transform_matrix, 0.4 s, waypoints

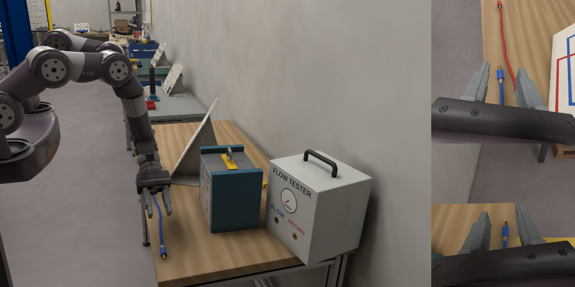R 429 -241 133, 6 -84 -53, -99 -12 8, 43. L 443 345 128, 15 82 -55, 97 -23 -8, 43. Base. Camera 339 -1085 674, 26 89 -37, 96 -28 2
right matrix: 0.136 -0.989 0.060 0.429 -0.523 -0.123 -0.843 -0.241 0.841 0.083 -0.534 0.133; gripper: 0.043
left matrix: 0.191 0.970 0.148 0.443 0.524 -0.228 0.821 0.345 0.830 -0.079 -0.552 0.128; gripper: 0.043
base: 0.000 0.000 0.000

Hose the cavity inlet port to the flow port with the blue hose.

right matrix: -0.043 -0.996 -0.078 0.434 -0.562 0.088 -0.823 -0.220 0.826 0.009 -0.563 0.062
left matrix: 0.028 0.999 0.028 0.450 0.574 -0.039 0.818 0.357 0.819 -0.007 -0.574 0.057
